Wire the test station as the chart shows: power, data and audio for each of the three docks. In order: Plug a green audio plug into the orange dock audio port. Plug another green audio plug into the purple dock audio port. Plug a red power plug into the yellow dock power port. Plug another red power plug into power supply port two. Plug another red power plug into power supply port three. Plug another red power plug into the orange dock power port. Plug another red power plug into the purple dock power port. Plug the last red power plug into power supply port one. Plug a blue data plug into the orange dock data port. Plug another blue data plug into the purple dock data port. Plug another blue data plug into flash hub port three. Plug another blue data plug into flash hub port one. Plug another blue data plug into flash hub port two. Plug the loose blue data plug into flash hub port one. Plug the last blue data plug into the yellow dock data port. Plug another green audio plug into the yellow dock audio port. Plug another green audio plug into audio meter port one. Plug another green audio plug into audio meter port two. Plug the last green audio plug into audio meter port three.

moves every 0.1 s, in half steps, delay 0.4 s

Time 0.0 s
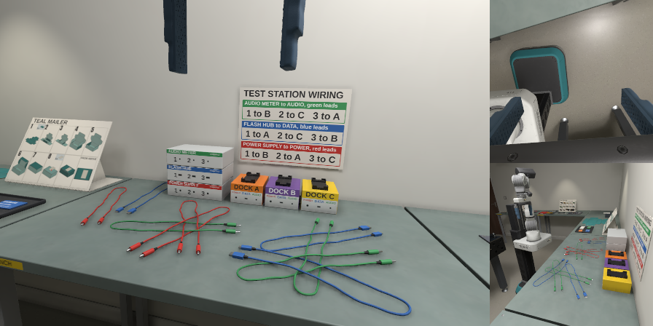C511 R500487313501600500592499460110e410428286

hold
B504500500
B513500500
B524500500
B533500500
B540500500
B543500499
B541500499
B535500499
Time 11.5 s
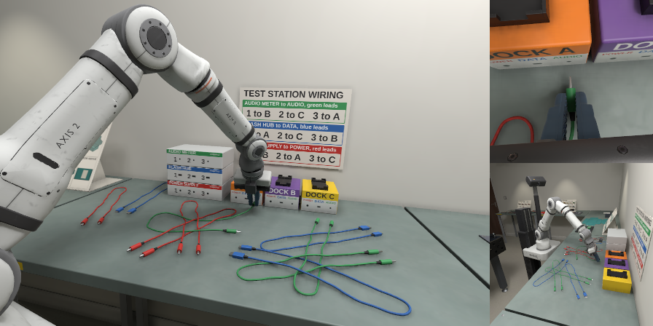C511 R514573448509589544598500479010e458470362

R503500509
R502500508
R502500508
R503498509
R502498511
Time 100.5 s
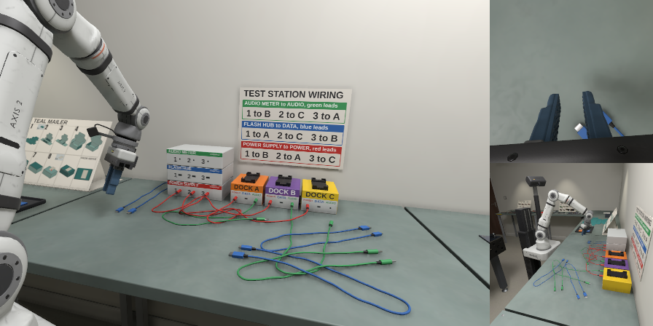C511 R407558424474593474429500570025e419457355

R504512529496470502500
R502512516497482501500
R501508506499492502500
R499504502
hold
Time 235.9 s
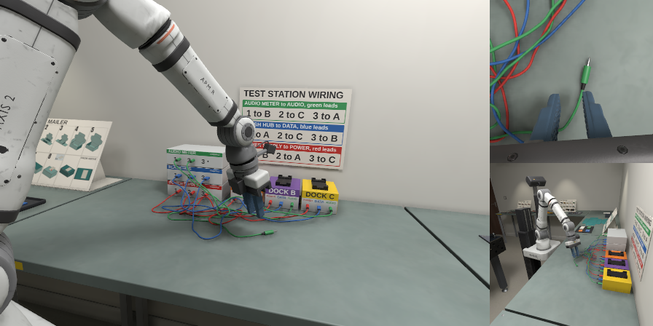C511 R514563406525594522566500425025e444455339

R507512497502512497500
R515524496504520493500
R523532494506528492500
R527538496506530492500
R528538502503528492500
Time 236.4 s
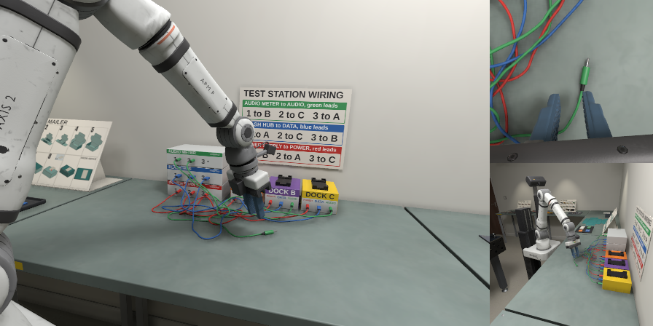C511 R515564406527594522564500423025e444455339

R522534503502518494500
R518526505502510497500
R512516503
R508508503
R503504499
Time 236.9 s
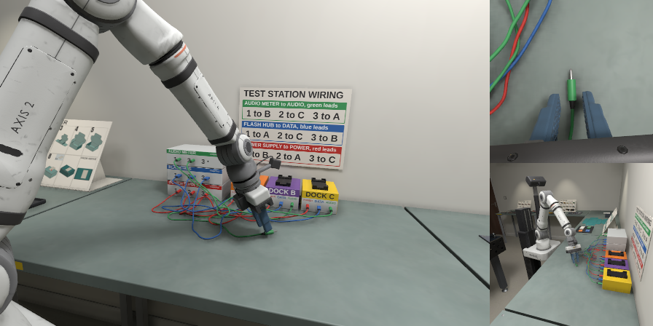C511 R521574405538591518544499410025e449458344

hold
hold
R500500500500500500476
hold
hold
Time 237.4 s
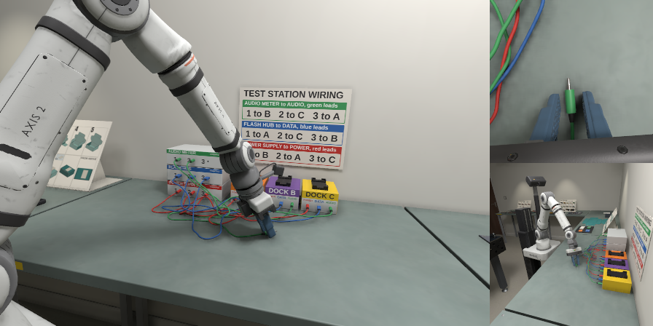C511 R523577406539590518541500409025e452460347

hold
hold
hold
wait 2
R500488500
R499472502
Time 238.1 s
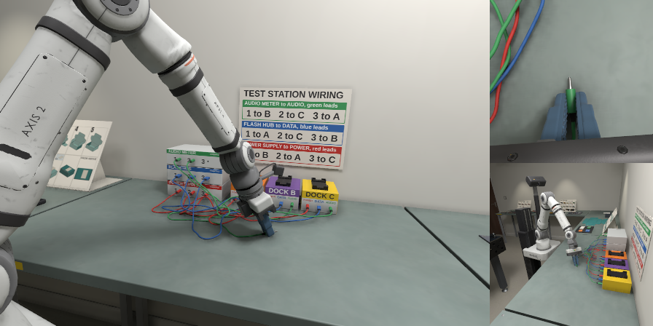C511 R523577406539590518541500409010e452460347

R494448505500498500500
R489430509500496500500
R478414519500490500500
R468406529500482500500
R456410540500474500500
R449418547499470502500
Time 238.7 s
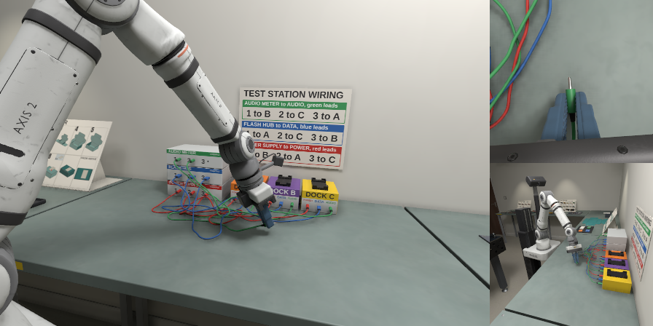C511 R522569407539590518542500409010e449458345

R440432556501468503500
R433444563501468503500
R428458567500468500500
R424470572500466500500
R422480573501466503500
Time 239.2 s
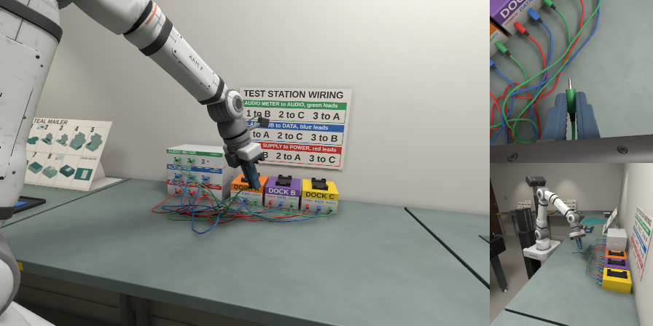C511 R511545417535590525560499420010e438453337

R421486574501468503500
R421490574500468500500
R419494573500468500500
R424498572502468501500
R436506570501470503500
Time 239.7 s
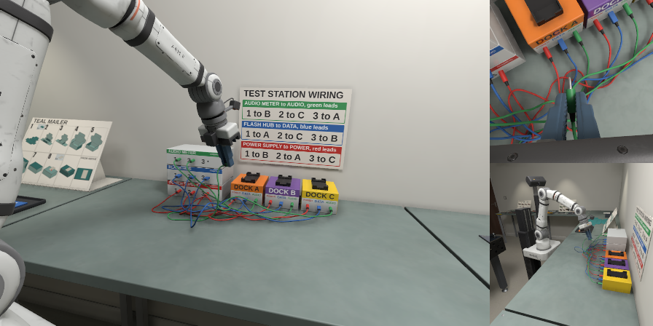C511 R491536436525591534582500442010e433452338

R457522556499474502500
R476536539500480500500
R490532522502488501500
R498520511502494501500
R502510504
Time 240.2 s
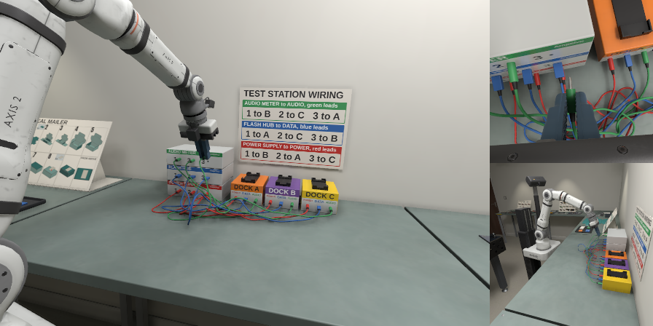C511 R471536455513591539595500468010e431455347

hold
hold
hold
R500498500
R502498504
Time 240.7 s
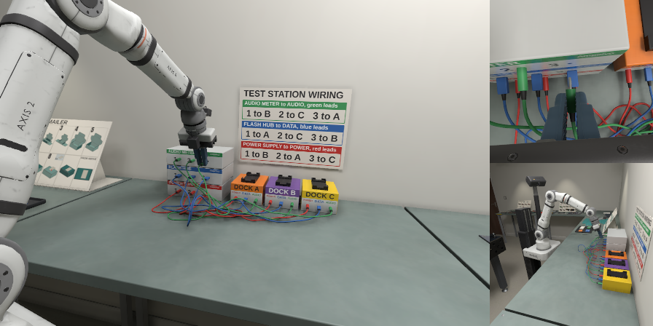C511 R469543460510591541597500476010e433457353

R504498508
R503500509
R503500509
R502498508
R502498508
R502498508
R503500509
